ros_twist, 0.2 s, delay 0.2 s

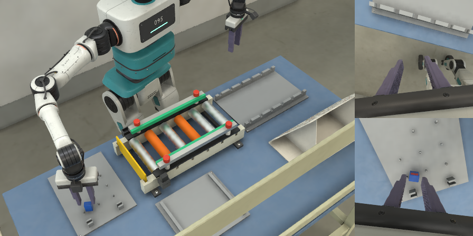R 409 -651 63, 0 0 -100, 66 75 0, 37. L 331 296 159, 0 0 -100, 16 -99 0, 52. Base. Camera 1141 -927 1248, -47 48 -74, 73 68 -2

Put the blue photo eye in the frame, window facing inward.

right_twist: {linear: {x: 0.001, y: 0.000, z: -0.040}, angular: {x: 0.00, y: 0.00, z: 0.00}}
right_gripper: {position: 0.037}
left_twist: {linear: {x: 0.000, y: 0.000, z: 0.000}, angular: {x: 0.00, y: 0.00, z: 0.00}}
left_gripper: {position: 0.051}
cmd_vel: {linear: {x: 0.000, y: 0.000}, angular: {z: 0.00}}
